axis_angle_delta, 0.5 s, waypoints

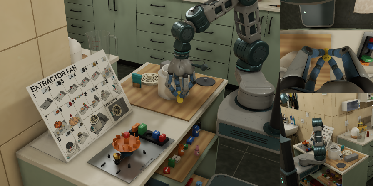R 338 121 118, -1 -1 -100, 71 71 -1, 20, tips 0 -19 157, 19 0 157, 0 20 157, -20 0 157. Base. Camera -175 1287 797, 46 -75 -47, -86 -51 -1

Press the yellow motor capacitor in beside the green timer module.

position: 3.6 18.4 -1.3; rotation: 0.04 -0.15 -0.99 4.4; gripper: 0.5; thumb: 0.0 1.3 -0.6; index: -2.1 0.0 -1.1; middle: 0.0 -2.1 -1.1; ring: 2.2 0.1 -1.2
base: 0.0 0.0 0.0
